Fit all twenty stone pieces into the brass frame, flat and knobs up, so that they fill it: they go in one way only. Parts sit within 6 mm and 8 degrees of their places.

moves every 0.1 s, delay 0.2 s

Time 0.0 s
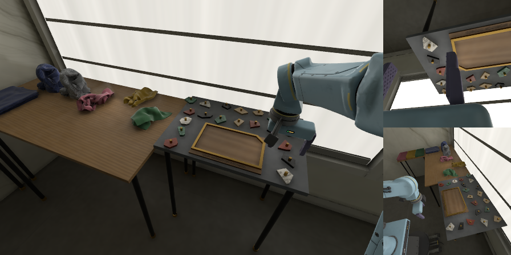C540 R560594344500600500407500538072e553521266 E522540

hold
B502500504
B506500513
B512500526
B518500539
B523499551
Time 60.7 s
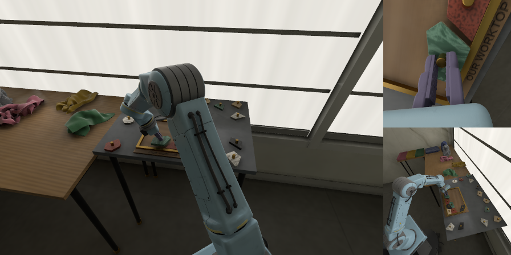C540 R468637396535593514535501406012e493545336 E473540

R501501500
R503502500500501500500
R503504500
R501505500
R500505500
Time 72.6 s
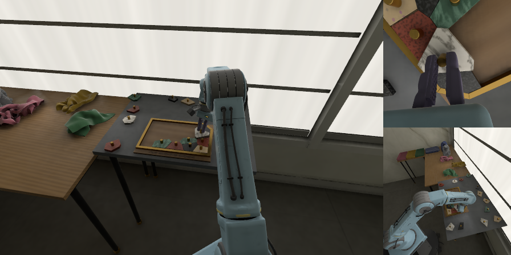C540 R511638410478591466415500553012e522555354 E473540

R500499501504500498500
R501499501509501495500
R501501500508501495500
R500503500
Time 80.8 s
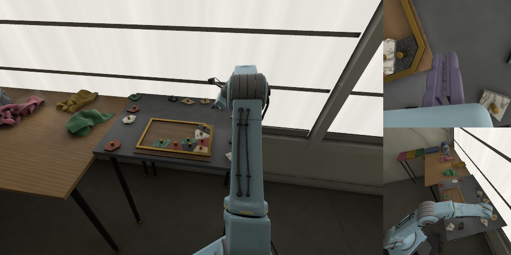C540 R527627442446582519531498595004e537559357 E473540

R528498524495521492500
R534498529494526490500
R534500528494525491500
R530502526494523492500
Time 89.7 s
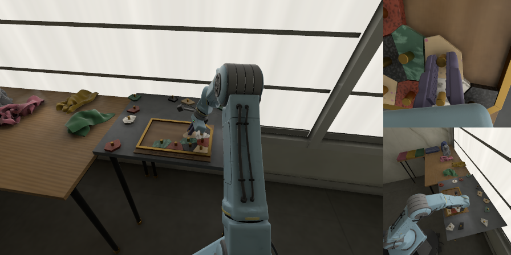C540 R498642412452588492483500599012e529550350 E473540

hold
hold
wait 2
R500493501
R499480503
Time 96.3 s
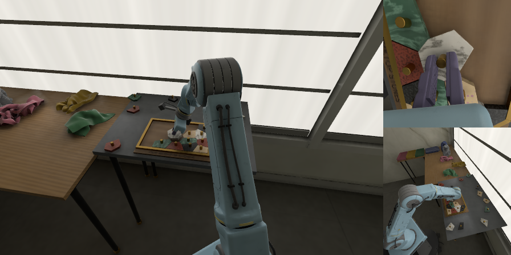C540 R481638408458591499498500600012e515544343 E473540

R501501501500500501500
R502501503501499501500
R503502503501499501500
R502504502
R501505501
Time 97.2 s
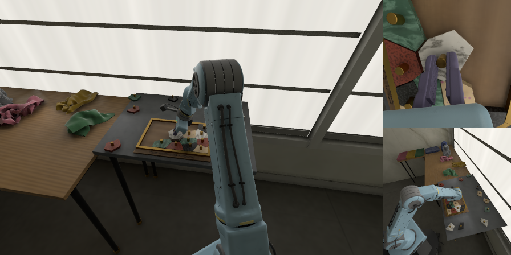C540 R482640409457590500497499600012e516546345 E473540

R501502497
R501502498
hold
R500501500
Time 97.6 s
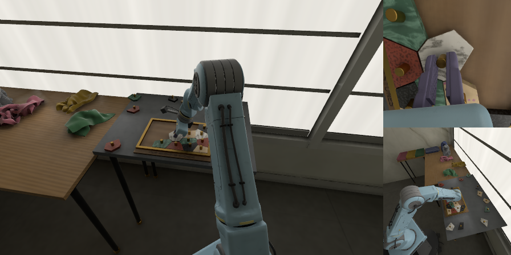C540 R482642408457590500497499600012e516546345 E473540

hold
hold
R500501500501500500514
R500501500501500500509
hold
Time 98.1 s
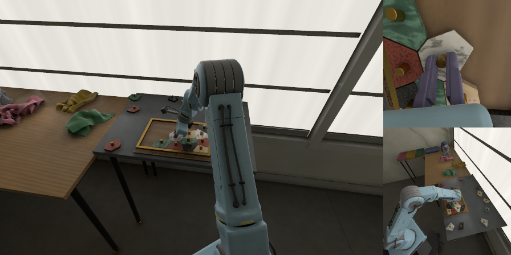C540 R482642408457590499497499600012e516546345 E473540

hold
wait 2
R500495500
R500483502
R495476503500499499500
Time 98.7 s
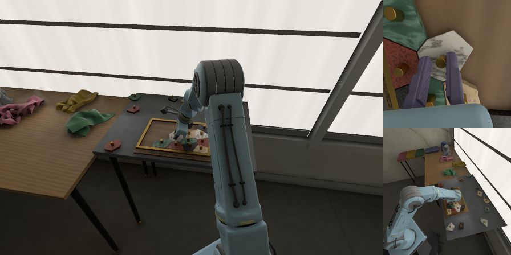C540 R482642408457590500497499600021e516546345 E473540

R483483500499499497500
R467493495499500494500e478499494
R451497492500500491500
R442497490500500489500
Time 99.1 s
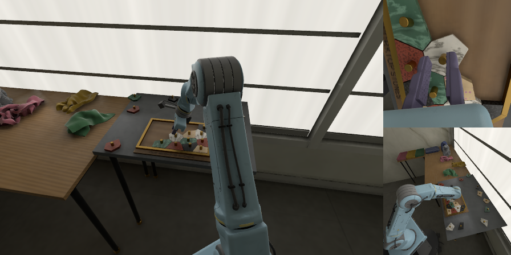C540 R479635408459591499496499600021e514543342 E473540

R439498490500500489500
R439499490501500489500
R439501490501500488500
R438503490501500488500
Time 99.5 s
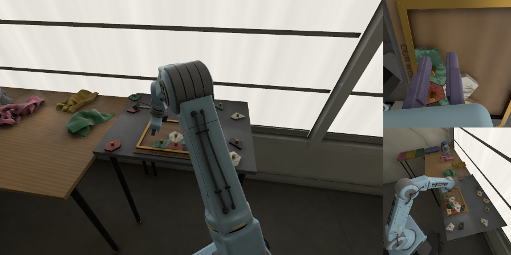C540 R456633404473596499496500600021e496546338 E473540

R439505490501499489500
R443507490501499490500
R452509492500500491500
R467509495500500494500
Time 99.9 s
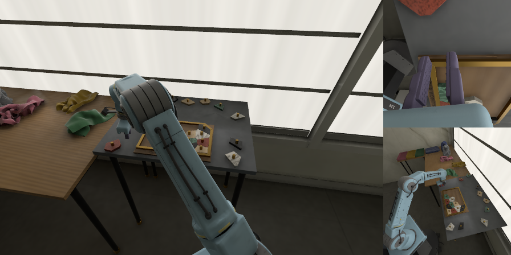C540 R429634400490600500496500600021e475556335 E473540

R485505498501500497500
R496501499
hold
hold
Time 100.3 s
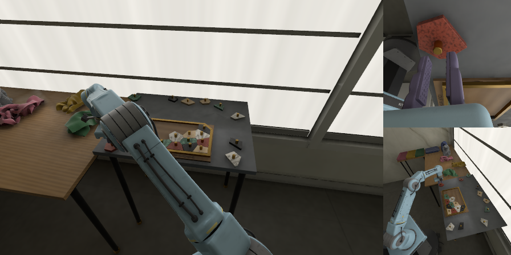C540 R414638397500600500496500600021e463569334 E473540

R500509498499500500500
R501516496
R500517496
R500511497
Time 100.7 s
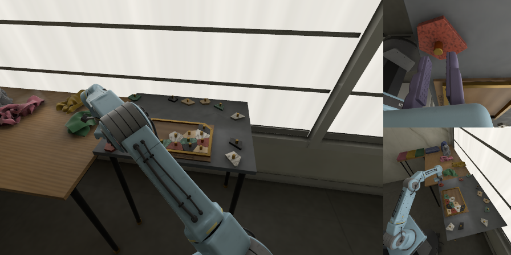C540 R414639397500600500496500600021e463569334 E473540

R500507498
R500504499500500501486
hold
hold
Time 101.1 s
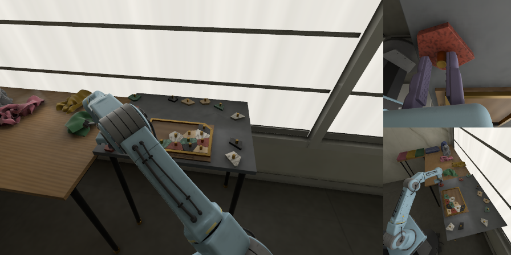C540 R414644396500600500496500600021e462570334 E473540

hold
hold
hold
hold
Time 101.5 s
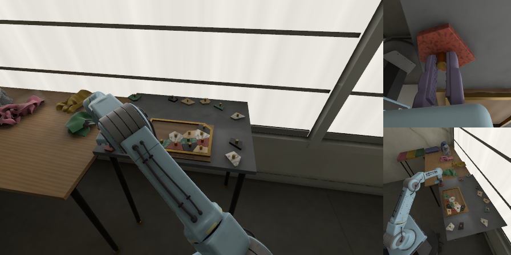C540 R414645396499600500496500600012e462570334 E473540

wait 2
R500499500
R500496501
R500482501
R502470501
R513468503500503500500
R526475508500506499500
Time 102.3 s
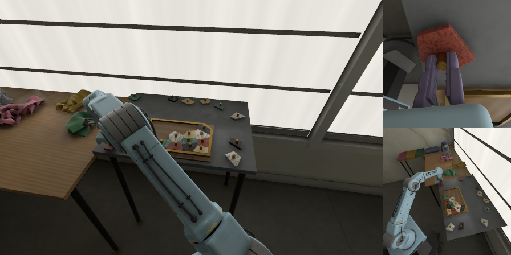C540 R414642396500600500496500600012e463569334 E473540

R541483514500509500500
R551491517500511500500
R557495519500513500500
R555497518499512500500
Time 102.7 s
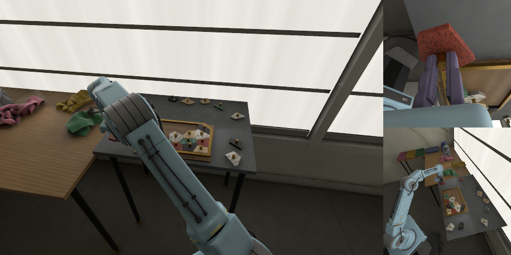C540 R425631399500600500504500600012e469561333 E473540

R556497518499512500500e527487509
R556497518500512500500e527488508
R556498517500512499500
R556500517500513499500
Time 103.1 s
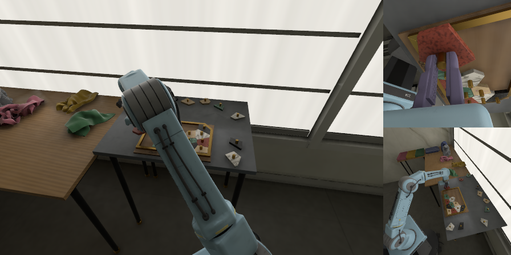C540 R449629407499600499522501597012e480553336 E473540

R555502518500513500500
R555503518500512500500
R557504518500512500500
R553504517500512500500
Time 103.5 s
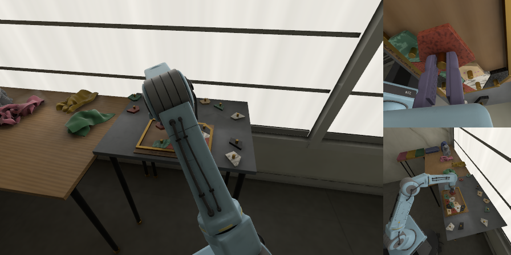C540 R473629415500600500541500591012e490551340 E473540

R546504514500510500500
R534505510500507500500
R519514506501504500500
R508523503
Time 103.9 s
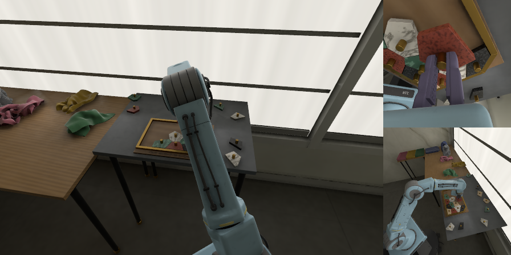C540 R496631422500600499556501583012e499552346 E473540

R502518500500501499500
hold
R500499500500500500500
hold
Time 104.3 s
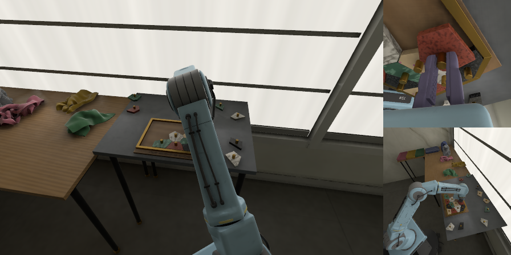C540 R502638424500600500559500581012e500555349 E473540

hold
R498501501
R497502503500499500500
R497504503
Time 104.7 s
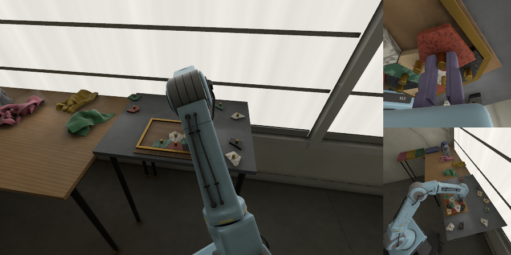C540 R502638424500600500559500581012e500555349 E473540

R499505501
R500505500
R501505500
R501504500
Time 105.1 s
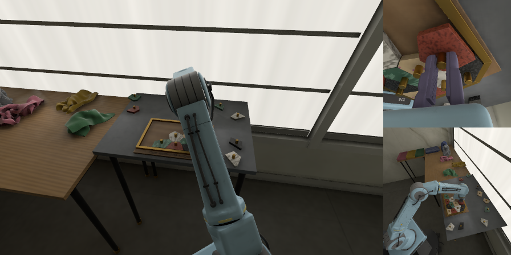C540 R501640425500600500558500581012e500556350 E473540

R501504501
R501503501
hold
R500501500
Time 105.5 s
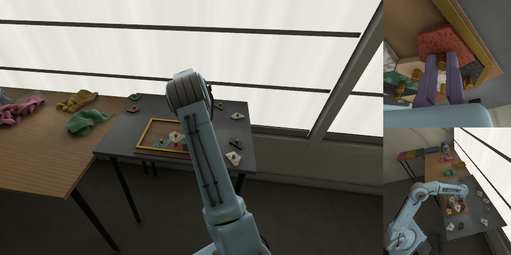C540 R501642425500600500558500581012e500557351 E473540

hold
hold
R500501500500500500515
R500501500500500500509
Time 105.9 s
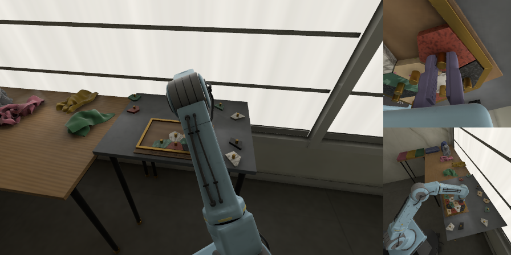C540 R502643425500600500558500581012e500558351 E473540

hold
hold
hold
hold
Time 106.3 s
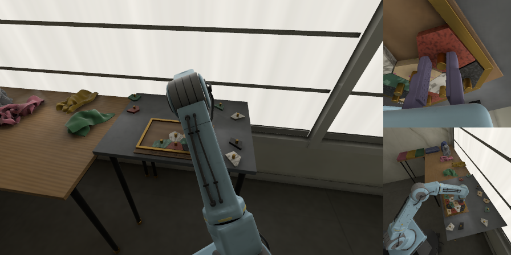C540 R502643425500600500558500581021e500558351 E473540

R500497500
R501485502
R504475501
R512481491500501500500
R521492479500502500500
R529497468500502500500
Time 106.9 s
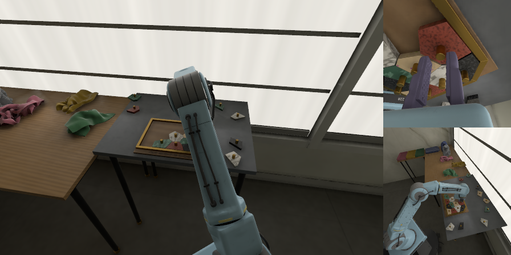C540 R502637425500600500558500581021e501556350 E473540

R536497460500502500500e518469475
R539497456500503500500e521470473
R539498455500503500500
R538500456499503500500
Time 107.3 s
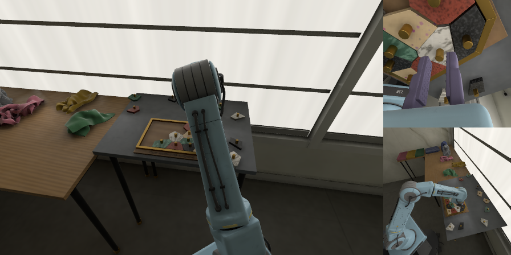C540 R514635413500600500561500580021e506545341 E473540

R538501456499503500500
R539503455500503499500
R537504458500502499500
R530507466499502500500
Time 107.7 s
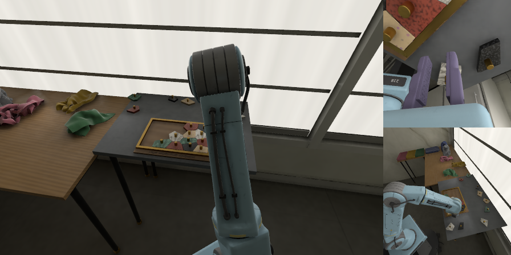C540 R531634393499600500564500577021e514534330 E473540

R523508475499502500500
R512505487
hold
hold
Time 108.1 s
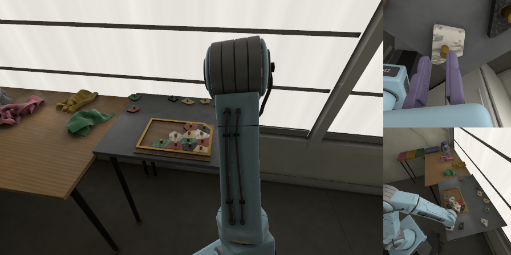C540 R544637378500600500566500575021e521529324 E473540

hold
R501509502
R501517503
R500517502
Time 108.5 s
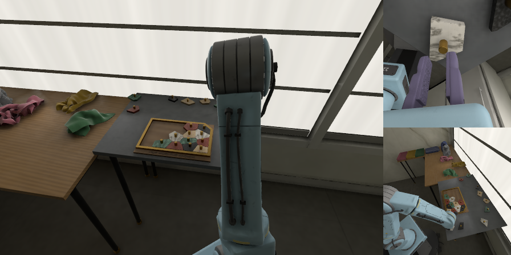C540 R545637377500600500567500575021e521529324 E473540

R499512499
R499507498
R500504499500500500486
R500501500
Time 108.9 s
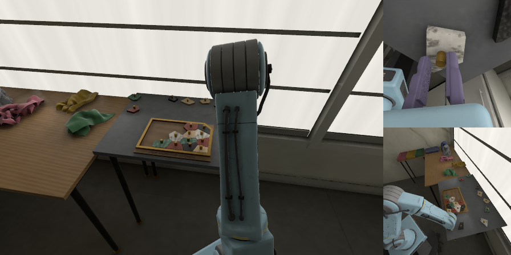C540 R546644378500600500567500575021e521532329 E473540

hold
hold
hold
hold
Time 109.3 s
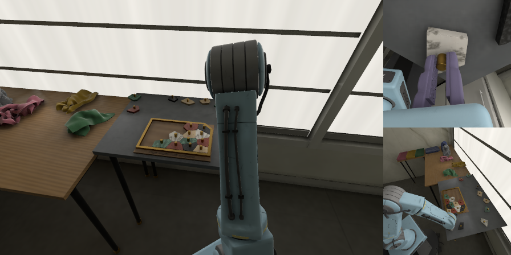C540 R545645377500600500567500575012e521533329 E473540

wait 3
R500498500
R500495500
R500483500
R497471501
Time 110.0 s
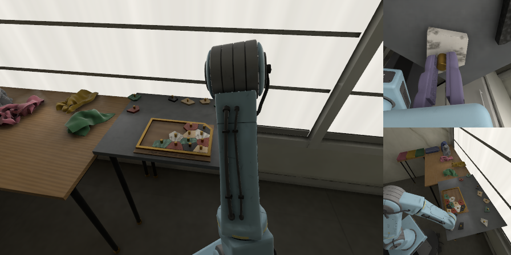C540 R545644377500600500567500575012e521532329 E473540

R487468508500496500500
R475475519500492500500
R461484529500488500500
R451491536500485500500
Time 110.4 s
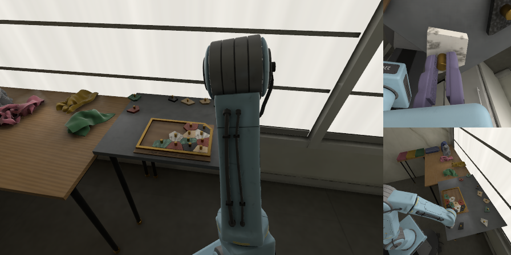C540 R542633380500600500564500577012e520529323 E473540

R447495539500484500500
R448496539500484500500e483515520
R449498538500484500500
R449500538501484500500
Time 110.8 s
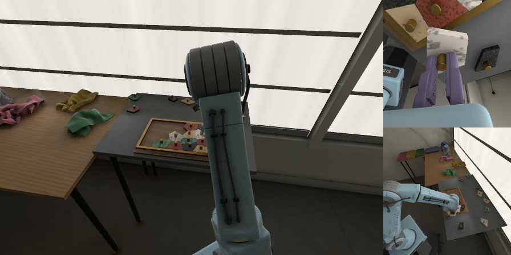C540 R518629398500600500542500591012e510534329 E473540

R447502538501484501500
R447503537500484501500
R448505538500484500500
R449505537501484500500
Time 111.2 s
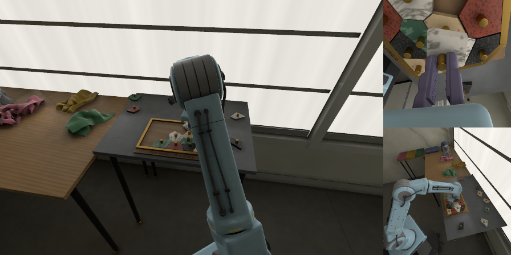C540 R498629412500600500522500597012e504542337 E473540

R458504531501487500500
R469506523500490500500
R483515513500494501500
R493524506
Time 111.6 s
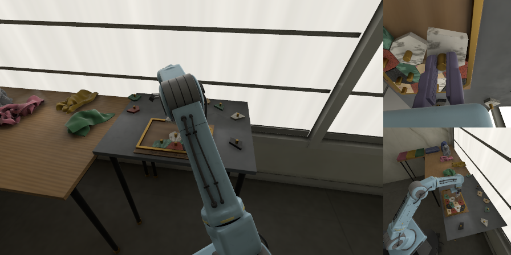C540 R478631427501600500501500600012e495557349 E473540

R499517502
R500506500
hold
hold
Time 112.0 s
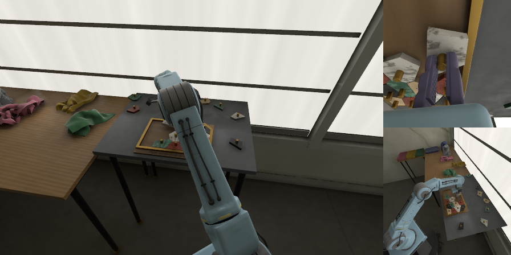C540 R474639429500600500497500600012e493565353 E473540

hold
R500500500500499500500
R500502500
R500504500
R500505500
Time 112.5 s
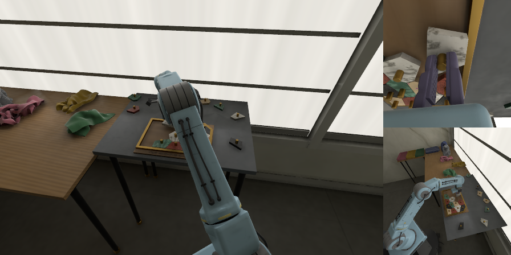C540 R474639429500600500497500600012e493564353 E473540

R500505500
R500505500
R500504501
R500503501
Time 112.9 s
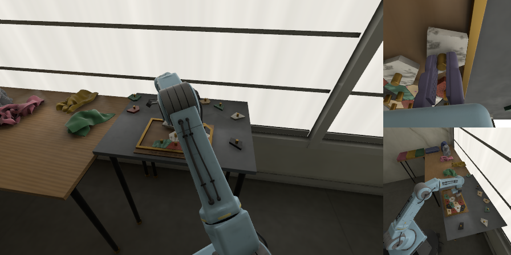C540 R474641429500600500496500600012e493565354 E473540

R500503502
R500502501
R501502501
hold
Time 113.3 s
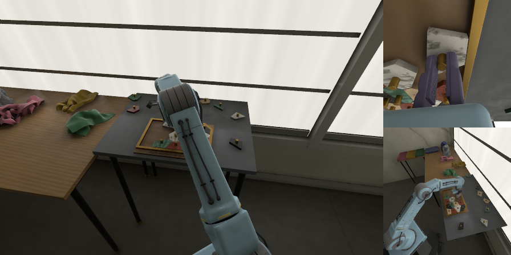C540 R474643430500600500496500600012e493566354 E473540

hold
R500501500500500499515
R500501500500500500509
R500501500500500500500
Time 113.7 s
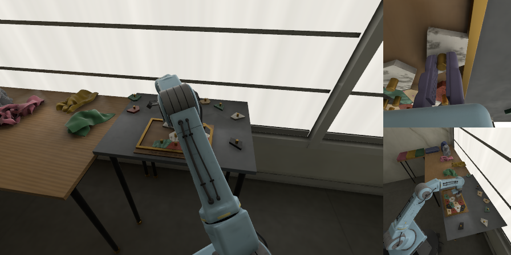C540 R474643430500600500496500600012e493567355 E473540

hold
hold
hold
R500499500
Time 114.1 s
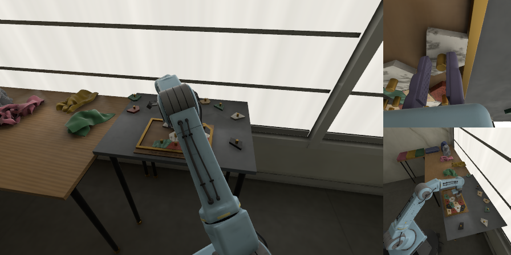C540 R474643430500600500496500600021e492567354 E473540

R500489501
R500477504
R505478515501507505500
R512488530501516511500
R520495547502525517500
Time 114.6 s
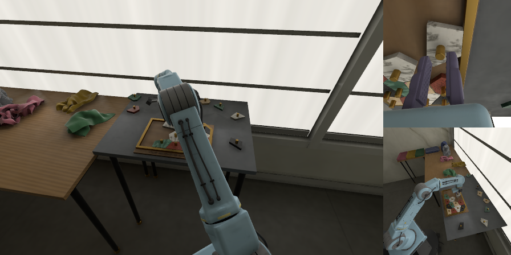C540 R474637431499600500498500600021e493566354 E473540

R524495559505533522500
R528496564509537524500
R529498565513538523500
R527501563516538521500
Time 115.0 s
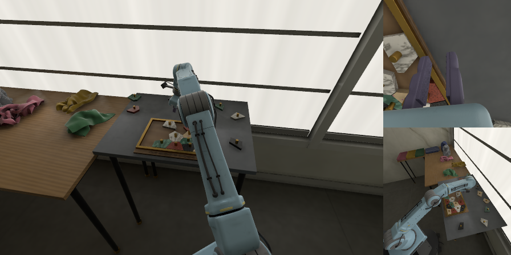C540 R483634452475596511538499592021e504577364 E473540

R526503560518537519500
R522505551518532515500
R518508540516525510500
R509506523510515505500
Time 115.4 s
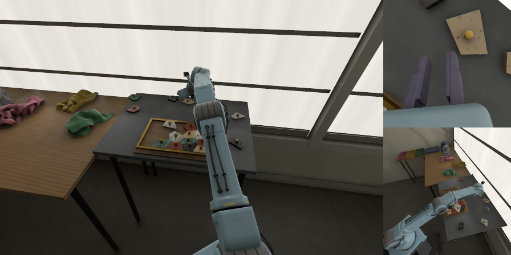C540 R495634478465580549581500558021e516589371 E473540

R504503509504506502500
hold
hold
hold
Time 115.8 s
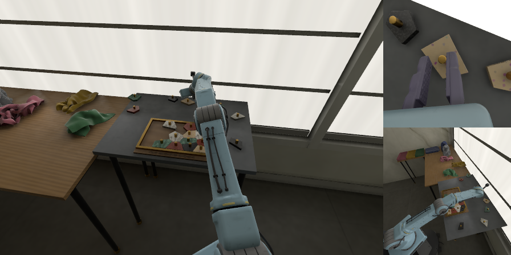C540 R498636486470571564590500543021e517593373 E473540

hold
R499500500
hold
R499500500
hold
